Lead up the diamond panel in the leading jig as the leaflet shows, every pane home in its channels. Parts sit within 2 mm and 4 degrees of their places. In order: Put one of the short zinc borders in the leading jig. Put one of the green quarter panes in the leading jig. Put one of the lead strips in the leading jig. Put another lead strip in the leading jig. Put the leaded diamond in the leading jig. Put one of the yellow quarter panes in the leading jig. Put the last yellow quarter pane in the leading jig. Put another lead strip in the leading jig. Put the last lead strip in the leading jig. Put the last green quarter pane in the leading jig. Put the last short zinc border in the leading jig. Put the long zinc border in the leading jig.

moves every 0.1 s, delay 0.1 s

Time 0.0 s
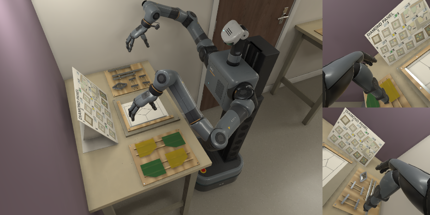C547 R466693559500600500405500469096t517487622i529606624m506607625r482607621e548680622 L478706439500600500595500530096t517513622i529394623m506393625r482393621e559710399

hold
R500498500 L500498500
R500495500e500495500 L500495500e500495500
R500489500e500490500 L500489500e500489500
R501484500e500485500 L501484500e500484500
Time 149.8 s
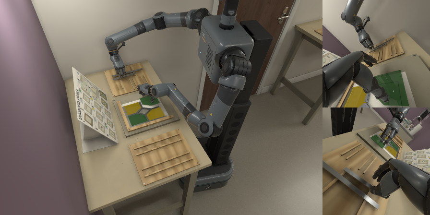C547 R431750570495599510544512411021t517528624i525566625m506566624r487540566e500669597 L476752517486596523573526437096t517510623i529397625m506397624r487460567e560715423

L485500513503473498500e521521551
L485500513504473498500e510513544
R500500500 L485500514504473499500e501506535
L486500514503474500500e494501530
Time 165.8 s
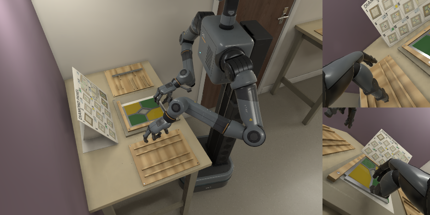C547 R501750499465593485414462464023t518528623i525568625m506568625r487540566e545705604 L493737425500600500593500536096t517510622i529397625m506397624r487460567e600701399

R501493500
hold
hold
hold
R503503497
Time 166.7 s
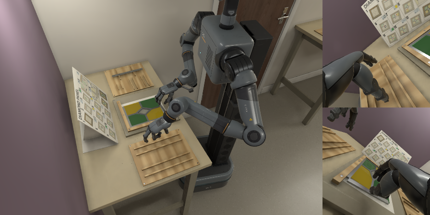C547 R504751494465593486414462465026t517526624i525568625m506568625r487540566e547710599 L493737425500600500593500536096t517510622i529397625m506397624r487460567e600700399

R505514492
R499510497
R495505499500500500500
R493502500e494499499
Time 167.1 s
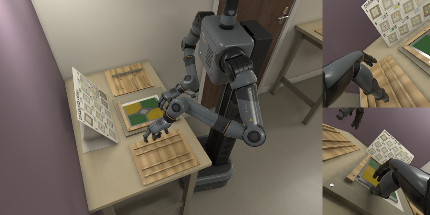C547 R505756491465593486414462466026t517526624i525568625m506568625r487540566e547712596 L493737425500600500593500536096t517510622i529397625m506397624r487460567e600700399

R493500501
R495500503
R496500504t499499500
hold
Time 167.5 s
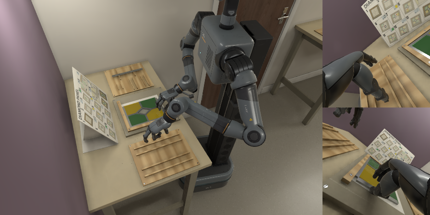C547 R503756492465593486414462466026t517526624i525568625m506568625r487540566e546711597 L493737425500600500593500536096t517510622i529397625m506397624r487460567e600700399

R499500502
hold
hold
hold
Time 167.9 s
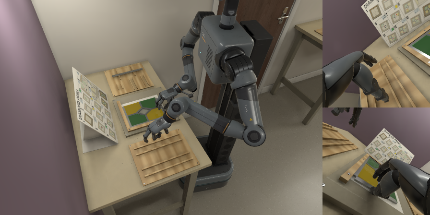C547 R502756493465593486414462466026t517525624i525568625m506568625r487540566e546711597 L493737425500600500593500536096t517510622i529397625m506397624r487460567e600700399

R502500498501499498500t500500499
R505500497502498495500
R506501494504496491500
R505502492506495487500
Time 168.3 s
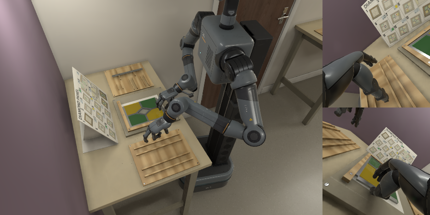C547 R504757491472595488412470462026t517525623i525568625m506568625r487540566e545711597 L493737425500600500593500536096t517510622i529397625m506397624r487460567e600700399

R505502491506495487500t500500501
R505502493505495490500
R503500497503497495500
R501500500
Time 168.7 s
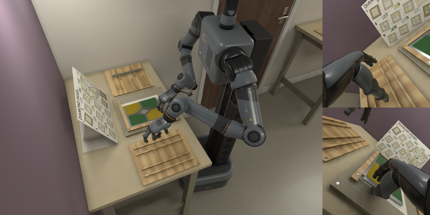C547 R506757489487599493412486455026t517526624i525568625m506568625r487540566e542712593 L493737425500600500593500536096t517510622i529397625m506397624r487460567e600700399

hold
hold
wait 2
Rt500506500i499494500m500495500
R499500500
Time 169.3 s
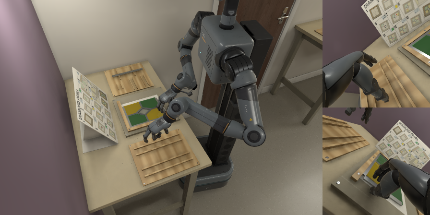C547 R506757489487599494412486455024t517526624i525568625m506567625r487540566e542712593 L493737425500600500593500536096t517510622i529397625m506397624r487460567e600700399

Rt500506500i499494500m500495500
Rt500506500i499493500m500495500
Rt500505500i499494500m500495500
Rt500505500i499493500m500495500
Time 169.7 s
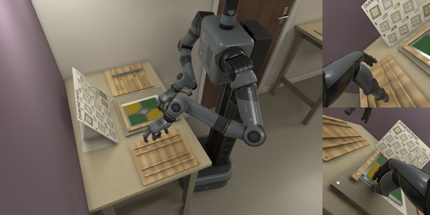C547 R506757489487599494412485455009t517534624i525559625m506560625r487540566e542712593 L493737425500600500593500536096t517510622i529397625m506397624r487460567e600700399

Rt500506500i499493500m500495500
Rt500506500m500495500
Rt500501500i500495499m500495500
R500501500t501503499i500496499m500499500
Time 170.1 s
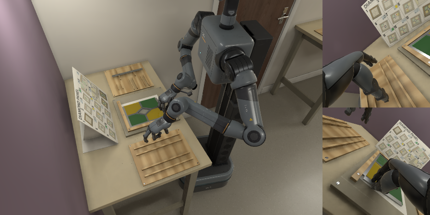C547 R506757489487599493412485455000t516538624i524553625m506555625r487540566e542712593 L493737425500600500593500536096t517510622i529397625m506397624r487460567e600700399

Rt501508497i500496498m500497498r500500499
Rt501510497i500494498m500497498r500500497
Ri500497498
Ri500495499r500500497
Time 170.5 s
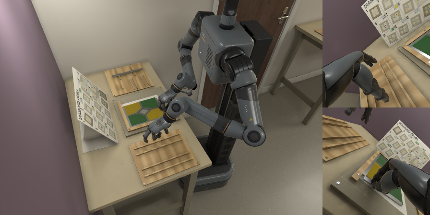C547 R506757489487599493412485455000t516541623i524551625m506554625r487540564e542712593 L493737425500600500593500536096t517510622i529397625m506397624r487460567e600700399

Ri500497498r500500497
hold
Rr500500497
Rr500500497
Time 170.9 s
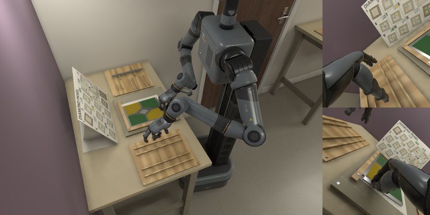C547 R506757489487599493412485455000t516541623i524550625m506554624r487540561e542712593 L493737425500600500593500536096t517510622i529397625m506397624r487460567e600700399

R500502501r500501498
R500502502r500501498
R499502503r500501499
R498501504r500501499
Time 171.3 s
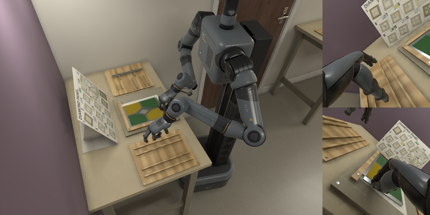C547 R506757489487599493412485455000t516541623i524550625m506554624r487541558e542712594 L493737425500600500593500536096t517510622i529397625m506397624r487460567e600700399

R498501505e497497504
R498501504e497497503
R499501503
hold
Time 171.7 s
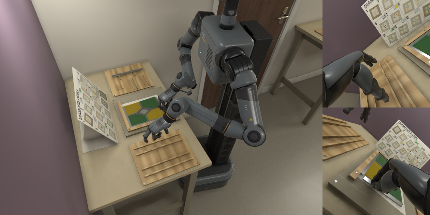C547 R506757490487599493412485455000t516541623i524550625m506554624r487542558e541711595 L493737425500600500593500536096t517510622i529397625m506397624r487460567e600700399

hold
hold
R500499500t502505498i500501499m500499499r500500501
R500497501t501497500i501507500m500505500r500499504
R499494504498501503500t501488500i501514501m500512500r500499505
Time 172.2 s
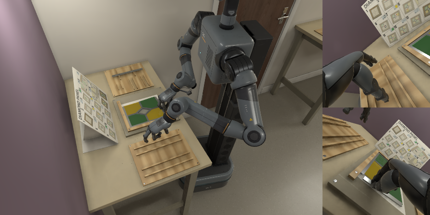C547 R506757491487599494412486455000t516540623i524550625m506554624r487542558e541711595 L493737425500600500593500536096t517510622i529397625m506397624r487460567e600700399

R498493508496503507500t501485500i502516500m500514500r500499506
R497494513495504511500i501515500r500499505
R496496516494504513500i501507499r500499504
R497498513495504511500
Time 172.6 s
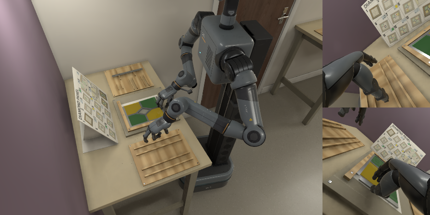C547 R504754494475596489413473460024t517527623i525567625m506568624r487540565e546708601 L493737425500600500593500536096t517510622i529397625m506397624r487460567e600700399

R498499508496503508500
R499499504
R499500501
hold
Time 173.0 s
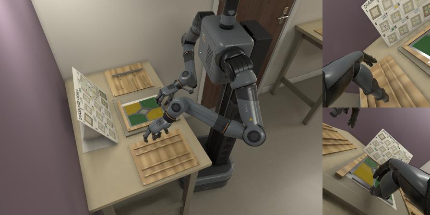C547 R503753498465593485414463464026t517525623i525568624m506568624r487540567e548708603 L493737425500600500593500536096t517510622i529397625m506397624r487460567e600700399

hold
R499501503
R498503505e497496505
R496505507e496494506
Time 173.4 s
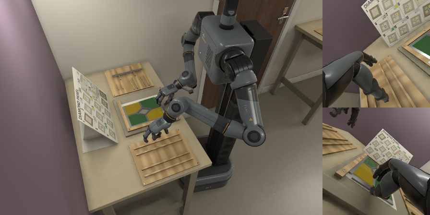C547 R503754498466593486414463464026t517525623i525568624m506568624r487540567e548707604 L493737425500600500593500536096t517510622i529397625m506397624r487460567e600700399

R494506508
R493505505
R494502499
R495500494
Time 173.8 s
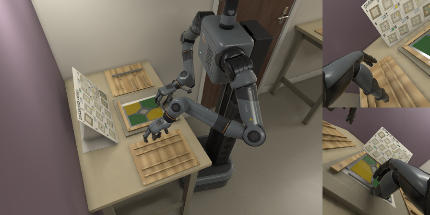C547 R500756501466593486414463464026t517525623i525568624m506568624r487540567e546706605 L493737425500600500593500536096t517510622i529397625m506397624r487460567e600700399

R496500493
R497500493
R497500494
R497500496
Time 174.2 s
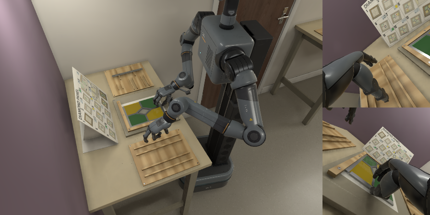C547 R499756498466593486414463464026t517525623i525568624m506568624r487540567e545707602 L493737425500600500593500536096t517510622i529397625m506397624r487460567e600700399

hold
hold
hold
R502500502t500501501
R504498504
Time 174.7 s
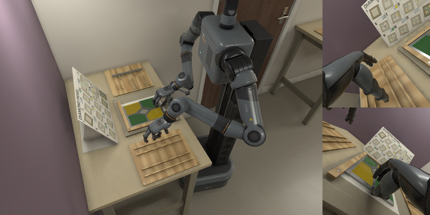C547 R498756497466593486414463464027t517525623i525568624m506568624r487540567e545707602 L493737425500600500593500536096t517510622i529397625m506397624r487460567e600700399

R506491505
R506484505
R504483504
R501486503t500500499e497495505
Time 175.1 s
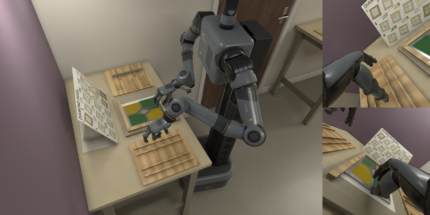C547 R500751499466593485414463464026t517526624i525568624m506568624r487540567e547706605 L493737425500600500593500536096t517510622i529397625m506397624r487460567e600700399

R500491502e496497503
hold
R500500500
hold
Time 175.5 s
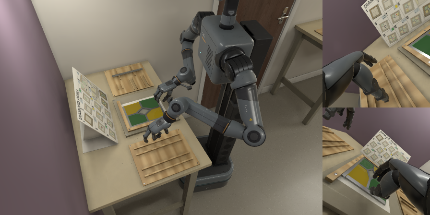C547 R500748500466593485414463464026t517526623i525568624m506568624r487540567e546705605 L493737425500600500593500536096t517510622i529397625m506397624r487460567e600700399

R499500501
R493501503500498500500
R484503507500496499500
R474504513501493498500
